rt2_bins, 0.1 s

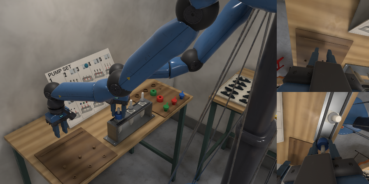R 430 167 939, 0 0 -100, -88 -48 0, 38. L 573 394 887, 0 0 -100, 0 -100 0, 30. Base. Camera -261 859 1710, 53 -64 -55, -76 -65 2

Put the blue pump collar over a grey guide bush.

0 128 129 128 127 128 104 164 128 128 128 128 128 128 175 128 128 128
